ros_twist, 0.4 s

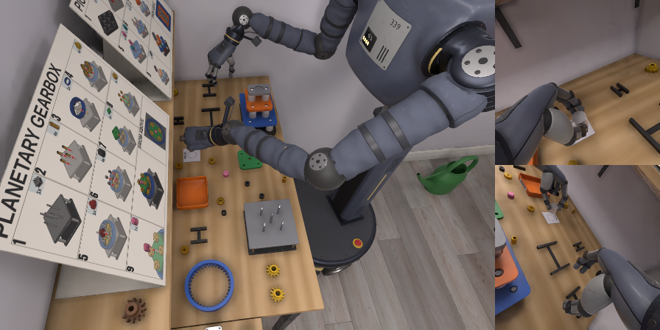R 411 -385 922, 0 0 -100, 94 34 0, 60, tips 15 9 124, 24 84 125, 6 84 126, -10 40 66, -21 39 59. L 570 -164 874, 3 -44 -90, -94 29 -18, 21, tips 15 -28 124, 24 -64 125, 6 -64 125, -10 -40 62, -21 -40 55. Base. Camera 637 519 1710, -20 -53 -83, -95 32 3

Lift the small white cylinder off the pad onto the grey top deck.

right_twist: {linear: {x: 0.000, y: 0.000, z: 0.000}, angular: {x: 0.00, y: 0.00, z: 0.00}}
right_gripper: {position: 0.060}
right_thumb: {thumb_x: 0.000, thumb_y: 0.000, thumb_z: 0.000}
right_index: {index_x: 0.000, index_y: 0.000, index_z: 0.000}
right_middle: {middle_x: 0.000, middle_y: 0.000, middle_z: 0.000}
right_ring: {ring_x: 0.000, ring_y: 0.000, ring_z: 0.000}
right_little: {little_x: 0.000, little_y: 0.000, little_z: 0.000}
left_twist: {linear: {x: -0.208, y: -0.073, z: 0.155}, angular: {x: 0.01, y: 0.01, z: -0.37}}
left_gripper: {position: 0.006}
left_thumb: {thumb_x: 0.000, thumb_y: 0.000, thumb_z: 0.000}
left_index: {index_x: 0.000, index_y: 0.000, index_z: 0.000}
left_middle: {middle_x: 0.000, middle_y: 0.000, middle_z: 0.000}
left_ring: {ring_x: 0.000, ring_y: -0.001, ring_z: -0.007}
left_little: {little_x: -0.001, little_y: -0.001, little_z: -0.005}
cmd_vel: {linear: {x: 0.000, y: 0.000}, angular: {z: 0.000}}
